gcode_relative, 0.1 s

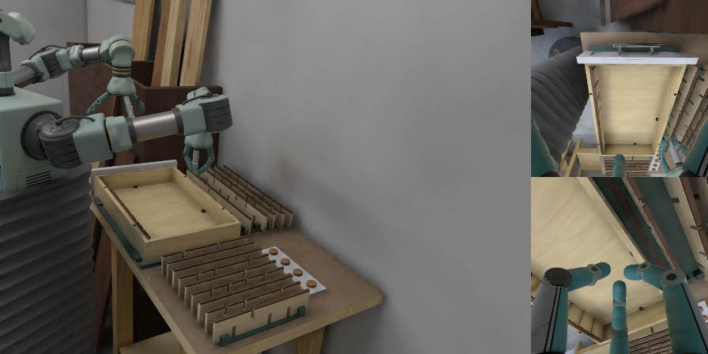R 521 -253 147, 0 0 -100, -3 -100 0, 17, tips 0 -21 144, 13 7 143, -12 7 143. L 476 52 266, 0 0 -100, 100 9 0, 142, tips 0 109 127, 95 -55 129, -95 -55 129. Base. Camera -638 -1131 715, 82 44 -37, 50 -86 11

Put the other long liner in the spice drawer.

T1 G91 G1 X5.1 Y-2.1 Z0.5 A0.0 B0.1 C3.9 S20.8
T1 M100 (thumb) 0.0 4.5 -1.6
T1 M100 (index) -6.5 -3.5 -2.7
T1 M100 (middle) 6.3 -3.8 -2.6
